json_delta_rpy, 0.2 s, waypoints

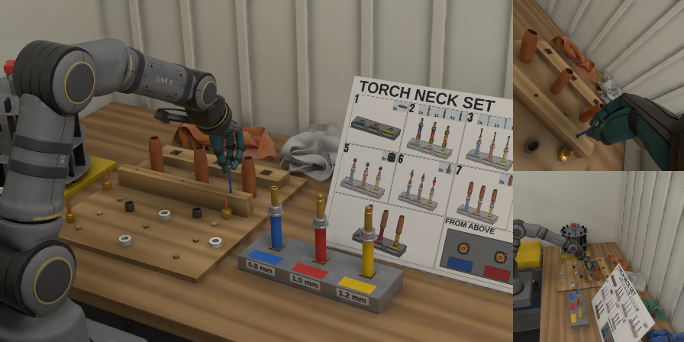R 555 -5 107, 0 0 -100, 100 -1 0, 1, tips 14 33 104, 18 48 105, 4 46 103. Base. Camera -610 -789 792, 76 47 -45, 51 -86 -5

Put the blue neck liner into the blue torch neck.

{"arm": {"position": {"x": -1.8, "y": -3.1, "z": 41.7}, "grip": 0.00, "thumb": {"thumb_x": -0.9, "thumb_y": 6.5, "thumb_z": -2.0}, "index": {"index_x": 0.1, "index_y": -2.1, "index_z": -1.0}, "middle": {"middle_x": 0.3, "middle_y": -2.9, "middle_z": -1.7}}, "base": {"forward": 0.2, "left": 0.2, "turn_left": 0.0}}
